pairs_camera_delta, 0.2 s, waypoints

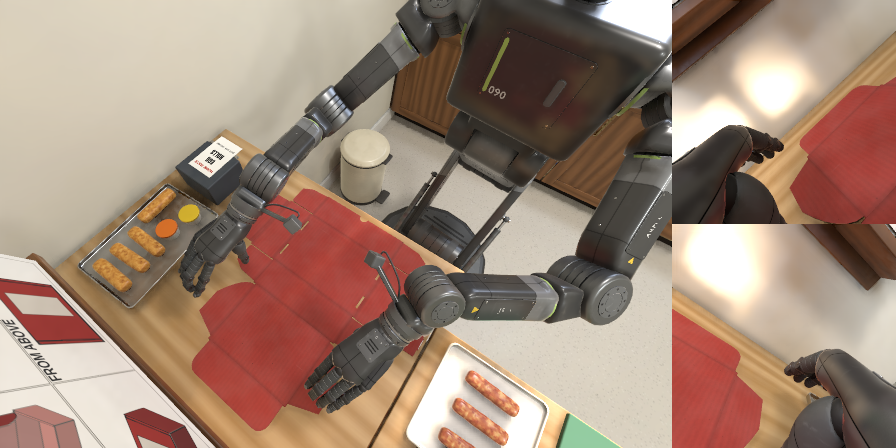R -234 103 633, -25 69 68, -63 43 -65, 96, tips 15 -12 123, 21 106 124, 4 106 125, -13 107 122, -28 104 102. L 3 253 550, -29 62 73, 74 -33 58, 96, tips 15 12 123, 21 -106 124, 4 -106 125, -13 -107 122, -28 -104 102. Base. Camera 1539, -1 -48 -88

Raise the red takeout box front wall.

R: position x=+0 y=+0 z=+0 rotation rx=+0.1 ry=-0.1 rz=+0.0 thumb thumb_x=+0 thumb_y=+0 thumb_z=+0 index index_x=+0 index_y=+0 index_z=+0 middle middle_x=+0 middle_y=+0 middle_z=+0 ring ring_x=+0 ring_y=+0 ring_z=+0 little little_x=+0 little_y=+0 little_z=+0 | L: position x=-9 y=-6 z=+3 rotation rx=-2.0 ry=+0.5 rz=+1.5 thumb thumb_x=+0 thumb_y=+0 thumb_z=+0 | base forward=+0 left=+0 turn_left=+0.0
